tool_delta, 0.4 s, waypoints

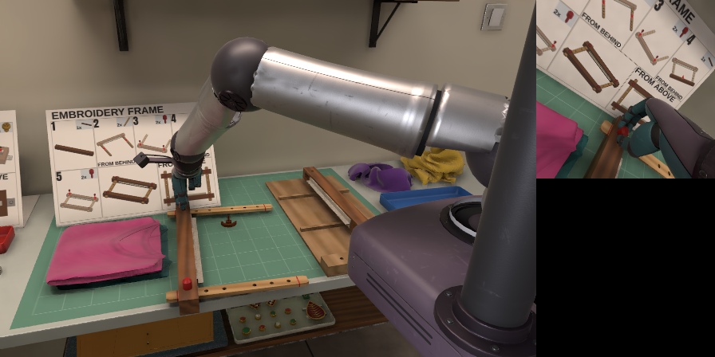R -215 489 947, -2 100 6, -27 -6 96, 9, tips 15 35 124, 24 59 125, 6 60 124, -10 43 56, -22 42 51. Base. Camera 538, 1 40 92, 100 -2 0

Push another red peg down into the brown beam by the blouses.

R500500500500500500491t503515495i498491497m500494498r500500500l500500500 B500500500
